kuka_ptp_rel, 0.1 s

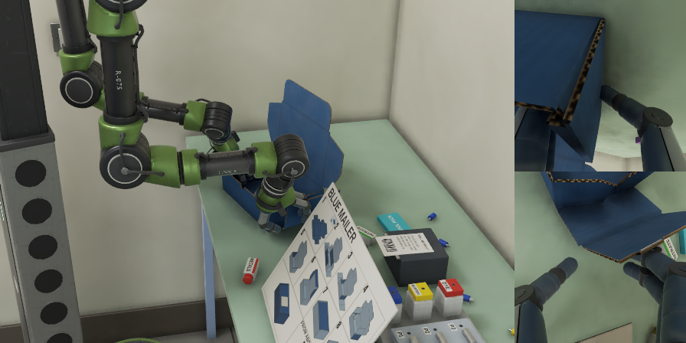R joints 18 -9 102 17 -110 -13, 429 -243 82, 47 27 -84, 88 -22 42, 50, tips 0 -34 146, 12 34 147, -12 33 146. L joints -30 -5 86 -40 -82 -44, 470 96 22, 42 -12 -90, 1 99 -13, 3, tips 0 6 143, 12 -14 146, -12 -14 146. Torso joints 758. Base. Camera -297 -1551 1043, 39 79 -48, 90 -44 0

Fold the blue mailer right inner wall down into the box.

R: PTP_REL {A1 -0.76, A2 -0.58, A3 0.95, A4 -1.68, A5 1.05, A6 -4.40}
R: GRIP(56.4)
R: SET_middle({middle_x 0.0, middle_y 1.8, middle_z 0.0})
L: GRIP(0.0)
